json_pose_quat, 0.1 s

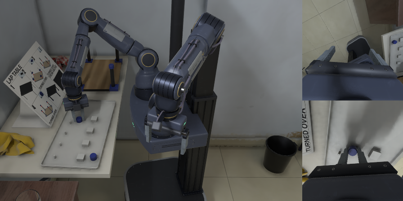R 433 -49 23, 0 0 -100, -99 -15 0, 29. L 124 449 268, 0 0 -100, 78 -62 0, 110. Base. Camera 303 1082 918, -16 -79 -59, -98 20 0
{"right": {"position": [0.433, -0.049, 0.023], "rotation": [0.001, -0.759, 0.651, -0.001], "gripper": 0.029}, "left": {"position": [0.124, 0.449, 0.268], "rotation": [0.001, 0.901, 0.434, 0.001], "gripper": 0.110}, "base": [0.000, 0.000, 0.000]}

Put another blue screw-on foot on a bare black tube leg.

{"right": {"position": [0.432, -0.056, 0.046], "rotation": [0.001, -0.766, 0.643, 0.000], "gripper": 0.000}}
